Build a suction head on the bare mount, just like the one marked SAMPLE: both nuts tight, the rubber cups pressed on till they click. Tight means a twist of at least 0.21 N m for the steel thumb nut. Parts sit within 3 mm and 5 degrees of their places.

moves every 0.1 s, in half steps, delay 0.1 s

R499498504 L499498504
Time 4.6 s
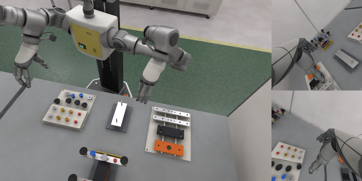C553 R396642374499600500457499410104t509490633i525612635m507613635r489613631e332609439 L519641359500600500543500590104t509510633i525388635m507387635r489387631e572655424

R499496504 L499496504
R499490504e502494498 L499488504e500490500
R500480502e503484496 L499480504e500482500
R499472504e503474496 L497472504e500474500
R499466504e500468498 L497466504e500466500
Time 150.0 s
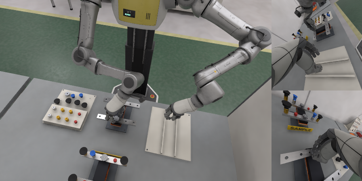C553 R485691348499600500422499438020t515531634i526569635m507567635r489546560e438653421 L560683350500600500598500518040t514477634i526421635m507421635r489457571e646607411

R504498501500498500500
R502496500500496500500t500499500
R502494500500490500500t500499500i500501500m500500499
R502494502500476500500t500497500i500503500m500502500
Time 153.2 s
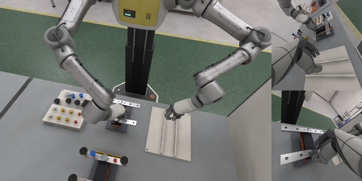C553 R486690348501600500578499562029t515527634i526572635m507572635r489543571e425612399 L561683350500600500598500519040t514477634i526421635m507421635r489457571e646607411

R498500502500502500500t501504500i500495500m500495500
R500498502500504500500t500499500i500494500m500495500
R499498504500506500500t501506499i499497499m500498499
R497498504500510500500t502519495i498492497m500494497r500500498
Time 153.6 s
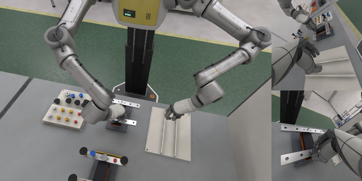C553 R486691348501600500580499561023t515528635i526568636m507567636r489543571e424612399 L561683350500600500598500518040t514477634i526421635m507421635r489457571e646607411

R495498503500520500500t503531489i497488495m500490494r500500497
R497498504498554500500t503529489i498487495m499489494r500500497e446498519
R497498504498586500500t502523492i498488496m499491496r500500497
R497498506498594498500t502525491i498486495m499490496r500500497
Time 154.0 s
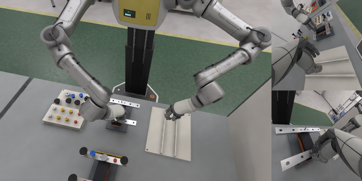C553 R486691348500600500591500542020t515531634i526568635m507566634r489543569e417612401 L561683350500600500598500518040t514477634i526421635m507421635r489457571e646607411

R497498504498590498500t503528490i497484495m500488495r500500497e437478526
R499500504498584498500t503530489i497483494r500501497e452482522
R501498506498578498500t503529489r500501497e459532538
R501498506498578498500t503530489r500501497
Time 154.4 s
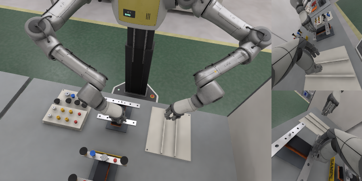C553 R486691348499600500597501476019t515531634i526568635m506566634r489544565e403608408 L561683350500600500598500519040t514477634i526421635m507421635r489457571e646607411

R503500507498588498500t503530489r500501497
R503500507498598500500t502530489
R503498507496594499500t502530489i498484495r500501499
R503498507496582499500t502530489r500501499
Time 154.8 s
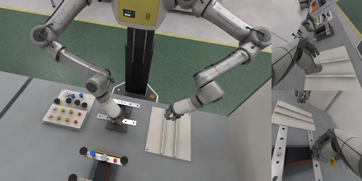C553 R485691348499600501562501422020t515531634i525567635m507566634r489545561e399627419 L560683350500600500598500518040t514477634i526421635m507421635r489457571e646607411

R505498505498570500500t502530488i497484494
R505498505498562500500t502530489m499487494
R505498505500554500500t502530489i497485494
R505498505500546502500t502530488
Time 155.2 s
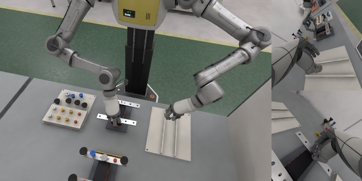C553 R485691348500600499513499401020t515531634i526567635m507567635r489546560e408642424 L560683350500600500598500518040t514477634i526421635m507421635r489457571e646607411

R503498505500530502500t502531489
Rt502529489m500484493
R499498504t502529489i497487495
Rt502529489
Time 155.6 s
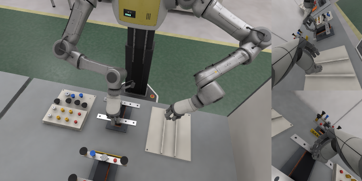C553 R486691348500600500491499400019t515532634i526566635m506569635r489546560e414646424 L561683350500600500598500519040t514477634i526421635m507421635r489457571e646607411

R499498504500502500500t502529489
R499498504500510500500t502529489
R499498504500522500500t502529489
R499498504500532500500t502529489e534512493
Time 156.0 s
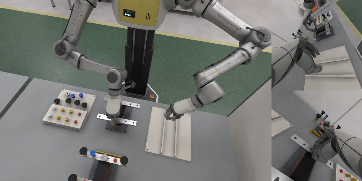C553 R486691348499600499488499401019t516532634i526566635m507569635r489546560e415646424 L561683350500600500598500518040t514477634i526421635m507421635r489457571e646607411

R499498504500538500500t502529490
R499500504500528500500t502528490m498482492
Rt502528489i498489496m498481492
Rt502528489
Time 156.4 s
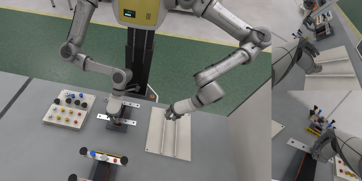C553 R486691348500600499467499406019t516532634i526565634m508570635r489546560e421649423 L561683350500600500598500519040t514477634i526421635m507421635r489457571e646607411

Rt501528489
Rt501524492i498491497m499483493
Rt500510498i499496499m500493498
Rt500499500i499500500m500499500
Ri500501500m500501500
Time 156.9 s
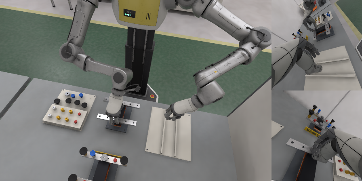C553 R486691348499600499466499406021t515531634i527565635m507571636r489546560e422649423 L561683350500600500598500518040t514477634i526421635m507421635r489457571e646607411

hold
R495498503500502500500t500499500i500501500
Rt500498500i500502500m500501500
Rt499494500i500508500m500505500r500499502
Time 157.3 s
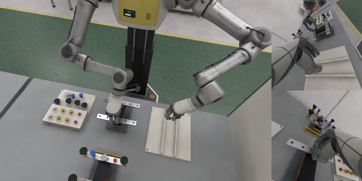C553 R486691348500600499465499406024t515530634i527567635m507573636r489546560e422650423 L561683350500600500598500519040t514477634i526421635m507421635r489457571e646607411

Rt499492500i500513500m500509499r500499506
Rt499494500i498511500m500506499r500498508
Ri499505500m500502499r500498507
Ri499500500m500499500r500499505
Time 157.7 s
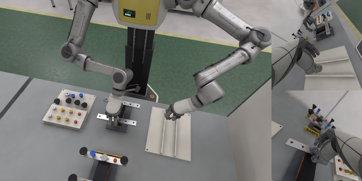C553 R486691348499600500465499406042t514522634i526580635m507580635r489544567e422650423 L561683350500600500598500518040t514477634i526421635m507421635r489457571e646607411

hold
R490476509
R479452517r500500501
R450462532e453490514
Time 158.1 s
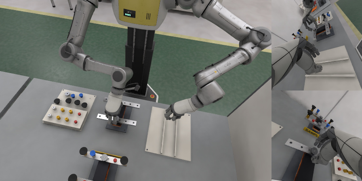C553 R485687349500600499465499406041t514522634i526579635m507579635r489544571e421649423 L561683350500600500598500518040t514477634i526421635m507421635r489457571e646607411

R421492548e429496539
R408510555e419502557
R405512557500502500500e422500566
R409514558e426496569
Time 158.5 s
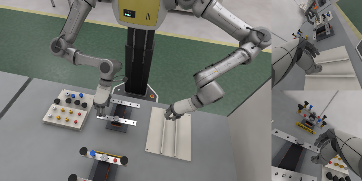C553 R468686358500600499465499406041t514522634i526579635m507579635r489544571e407649432 L560683350500600500598500518040t514477634i526421635m507421635r489457571e646607411

R413516558e429490571
R411514556e431486576
R410512556e432478578
R410514556e434472578
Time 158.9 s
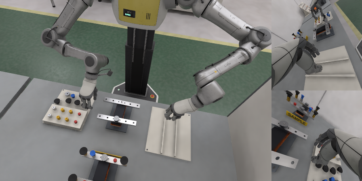C553 R447689372499600499465499406041t514522634i526579635m507579635r489544571e386646453 L561683350500600500598500519040t514477634i526421635m507421635r489457571e646607411

R408516555e438468581
R408516555e441462583
R409516558502502500500e448456582
R411514558e452450581
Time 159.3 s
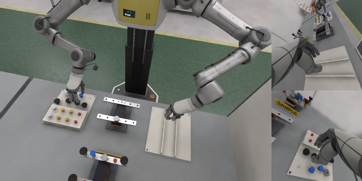C553 R429692383499600499464499407041t514522634i526579635m507579635r489544571e376640467 L560683350500600500598500519040t514477634i526421635m507421635r489457571e646607411

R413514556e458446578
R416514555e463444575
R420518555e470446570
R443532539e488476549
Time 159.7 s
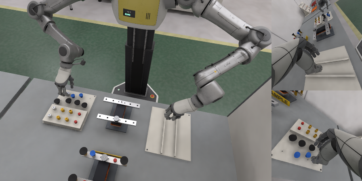C553 R410696395499600500464500407041t514522634i526579635m507579635r489544571e366628485 L560683350500600500598500519040t514477634i526421635m507421635r489457571e646607411

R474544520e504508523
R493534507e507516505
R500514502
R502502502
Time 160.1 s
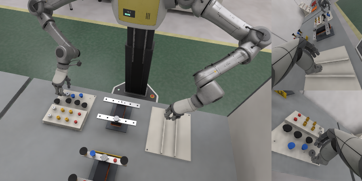C553 R404703398499600500464500407041t514522634i526579635m507579635r489544571e365626492 L560683350500600500598500519040t514477634i526421635m507421635r489457571e646607411

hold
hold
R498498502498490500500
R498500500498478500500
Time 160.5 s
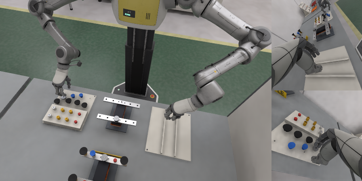C553 R404703399499600500465500406041t514522634i526579635m507579635r489544571e365626493 L560683350500600500598500518040t514477634i526421635m507421635r489457571e646607411

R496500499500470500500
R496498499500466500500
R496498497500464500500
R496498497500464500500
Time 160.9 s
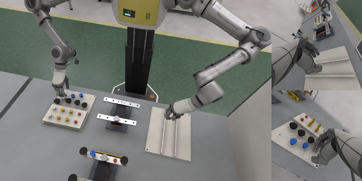C553 R404704398499600500487499401041t514522634i526579635m507579635r489544571e363621493 L560683350500600500598500519040t514477634i526421635m507421635r489457571e646607411

R498498500500464498500
R498498500500462498500
R496498499500462500500
R496498497498464500500
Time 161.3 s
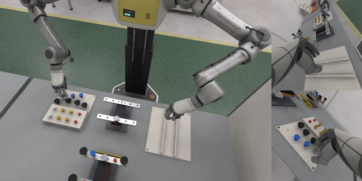C553 R403704397499600500516500401041t514522634i526579635m507579635r489544571e360613490 L560683350500600500598500519040t514477634i526421635m507421635r489457571e646607411

R496498497500464498500
R498498498500464498500
R498496498500464500500
R498496498500464500500
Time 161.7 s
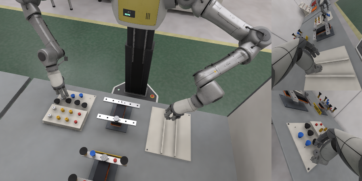C553 R402704396500600499542499409041t514522634i526579635m507579635r489544571e358605484 L560683350500600500598500519040t514477634i526421635m507421635r489457571e646607411

R498496498500464498500
R498498498500464498500
R498498498500464500500
R498498498502466500500
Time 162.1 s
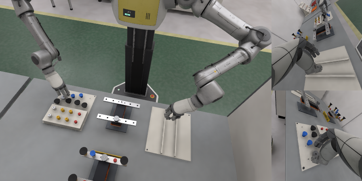C553 R402704395501600498566498425041t514522634i526579635m507579635r489544571e358594472 L560683350500600500598500519040t514477634i526421635m507421635r489457571e646607411

R498498498502464500500
R496496497502464502500e529454410
R496496497502464502500 Le497494493
R498498500502464500500
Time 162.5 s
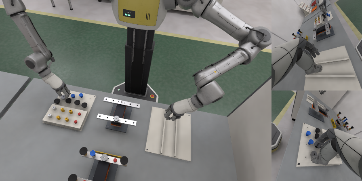C553 R401704394500600498584499445041t514522634i526579635m507579635r489544571e362582454 L560683350500600500598500518040t514477634i526421635m507421635r489457571e646607411

R498498500502464500500e526492441
R498500500502464500500e522504453
R498500498502462500500e521504457
R498500498502462500500e518510465
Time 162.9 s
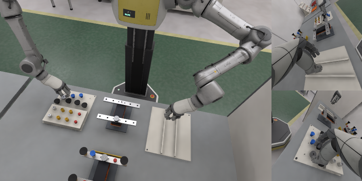C553 R400703394500600498595499470041t514522634i526579635m507579635r489544571e367579443 L560682350500600500598500519040t514477634i526421635m507421635r489457571e646606411

R500500500502464500500
R500500500502464500500e517514468
R500498498502464500500e514518474
R498500498502466500500
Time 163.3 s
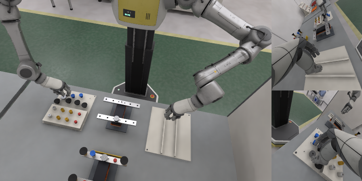C553 R400704393500600499600500498041t514522634i526579635m507579635r489544571e370580437 L560683350500600500598500519040t514477634i526421635m507421635r489457571e646606411

R498500498500472500500e511520484 Le497500495
R500500500500480500500
R500498502500490500500e503512494
R500496502500496500500e500510498
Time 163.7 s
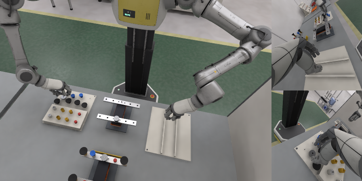C553 R400704393501600499599500517041t514522634i526579635m507579635r489544571e372583434 L560683350500600500598500519040t514477634i526421635m507421635r489457571e646606411

hold
hold
R502518500
R500534500e502544500
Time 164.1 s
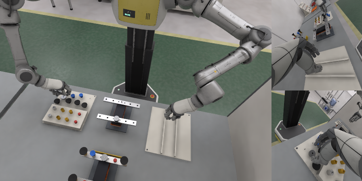C553 R399704393501600499598499518041t514522634i526579635m507579635r489544571e371584435 L560683350500600500598500519040t514477634i526421635m507421635r489457571e646606411

R500532502e499546504
R500520502e502530500
R502512502e502520500
R501512504e502518500
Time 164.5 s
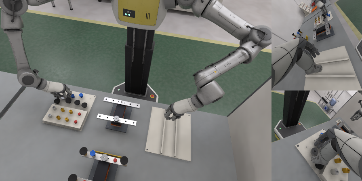C553 R399709392501600499598499518040t514522634i526579635m507576634r489544571e371591436 L560682350500600500598500518040t514477634i526421635m507421635r489457571e646606411

Rm500506502e499518504
R503508505m500509503
Rm500510503
Rm501512503
